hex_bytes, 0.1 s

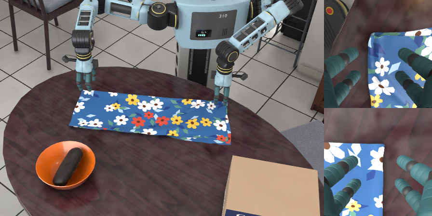R -282 1174 1358, 0 100 -1, 13 1 99, 50, tips 18 -34 131, 19 33 131, -19 33 132, -19 -33 131. L 264 1173 1289, 0 100 -1, -13 -1 -99, 51, tips 18 34 131, 19 -33 131, -19 -34 131, -19 33 131. Camera 1981, 2 69 72, 100 -2 0

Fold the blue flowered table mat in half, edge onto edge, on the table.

80380182380D7FF7F289B8008008008008008008008008008008008008037F58227F3800804892800800800800800800800800800800800800
